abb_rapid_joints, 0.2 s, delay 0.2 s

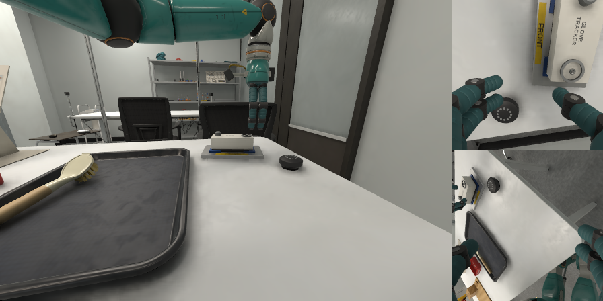R joints 135 115 -98 124 -50 57 -42, 437 -258 963, 23 60 -77, -27 -72 -64, 109, tips 0 -64 145, 12 63 146, -12 62 147. L joints 111 46 -63 69 -94 99 66, 626 135 866, 0 0 -100, 94 33 0, 54, tips 0 36 145, 12 -35 147, -12 -35 147. Torso joints 357. Base. Head 22 17. Camera 178 35 923, 88 36 -30, 38 -93 0
T_ROB_R: MoveAbsJ [134.6,115.4,-98.5,124.0,-49.8,57.4,-41.8], vmax, fine, tool0;
T_ROB_R: g_MoveTo 109.5;
T_ROB_R: Set_thumb [0.0,-64.1,145.5];
T_ROB_R: Set_index [11.5,62.7,146.4];
T_ROB_R: Set_middle [-11.5,62.3,146.9];
T_ROB_L: MoveAbsJ [110.6,46.4,-62.6,69.3,-94.3,99.0,66.3], vmax, fine, tool0;
T_ROB_L: g_MoveTo 54.2;
T_ROB_L: Set_thumb [0.0,36.2,145.4];
T_ROB_L: Set_index [11.5,-35.2,147.0];
T_ROB_L: Set_middle [-11.5,-35.0,146.9];
Set_torso [356.5];
Set_base [0.0,0.0,0.0];
Set_head [22.3,17.3];

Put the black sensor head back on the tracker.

T_ROB_R: g_MoveTo 109.4;
T_ROB_R: Set_thumb [0.0,-63.8,145.5];
T_ROB_R: Set_index [11.5,62.6,146.8];
T_ROB_R: Set_middle [-11.5,61.7,146.8];
T_ROB_L: MoveAbsJ [112.1,37.4,-64.2,64.9,-95.9,97.4,70.8], vmax, fine, tool0;
T_ROB_L: g_MoveTo 74.0;
T_ROB_L: Set_thumb [0.0,45.8,145.4];
T_ROB_L: Set_index [11.5,-44.8,147.0];
T_ROB_L: Set_middle [-11.5,-44.8,146.9];
Set_base [-0.1,0.2,0.0];
Set_head [22.5,17.2];
